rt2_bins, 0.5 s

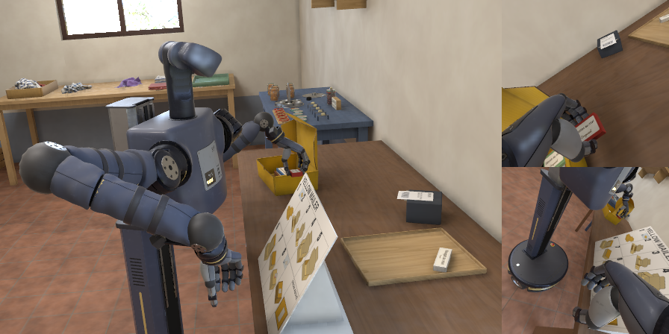R 271 -359 914, 0 0 -100, -17 99 0, 42, tips 15 18 124, 21 75 126, 4 75 125, -12 75 121, -28 78 109. L 232 516 899, 5 -10 -99, -91 -42 -1, 37, tips 15 -20 124, 21 -72 125, 4 -72 125, -13 -71 122, -28 -69 110. Base. Camera 691 -1257 1517, -32 90 -31, 95 32 -6

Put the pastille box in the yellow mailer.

0 128 128 128 128 128 128 144 128 128 128 128 128 128 128 128 128 128 128 128 128 128 128 92 203 124 142 134 148 196 128 128 128 128 128 128 128 128 128 128 128 128 128 128 128 128 128 128
